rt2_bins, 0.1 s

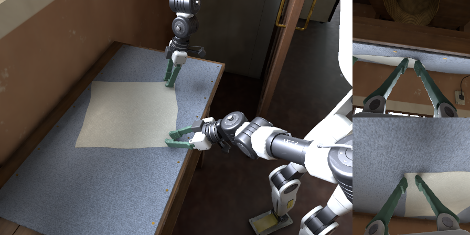R 387 -564 18, 26 -6 -97, 21 98 0, 23. L 503 -284 21, 54 -61 -58, 75 67 0, 18. Camera 747 264 780, -29 -61 -74, -90 43 0

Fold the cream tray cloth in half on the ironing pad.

0 129 130 128 128 128 128 226 127 127 127 128 129 127 229
